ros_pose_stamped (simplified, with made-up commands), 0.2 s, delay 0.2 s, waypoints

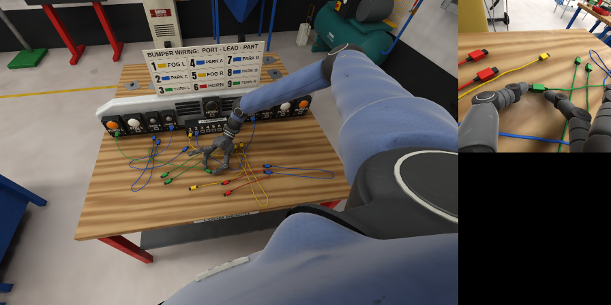R 644 -247 889, -31 73 -61, 82 53 22, 80, tips 0 -24 177, 15 126 155, -15 30 180. Base. Head -30 53. Camera 122 -47 1753, 52 -30 -80, -51 -86 0
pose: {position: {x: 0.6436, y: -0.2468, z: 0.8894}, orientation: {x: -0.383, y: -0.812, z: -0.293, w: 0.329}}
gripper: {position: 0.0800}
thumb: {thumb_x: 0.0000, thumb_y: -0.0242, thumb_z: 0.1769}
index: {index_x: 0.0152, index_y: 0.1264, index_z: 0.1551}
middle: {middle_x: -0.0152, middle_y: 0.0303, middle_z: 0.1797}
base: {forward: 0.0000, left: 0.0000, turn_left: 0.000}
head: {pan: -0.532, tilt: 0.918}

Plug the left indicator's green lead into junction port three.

pose: {position: {x: 0.6426, y: -0.2451, z: 0.8929}, orientation: {x: -0.394, y: -0.842, z: -0.251, w: 0.269}}
gripper: {position: 0.0646}
thumb: {thumb_x: 0.0000, thumb_y: -0.0170, thumb_z: 0.1749}
index: {index_x: 0.0152, index_y: 0.1254, index_z: 0.1562}
middle: {middle_x: -0.0152, middle_y: 0.0155, middle_z: 0.1757}
base: {forward: 0.0001, left: 0.0000, turn_left: 0.001}
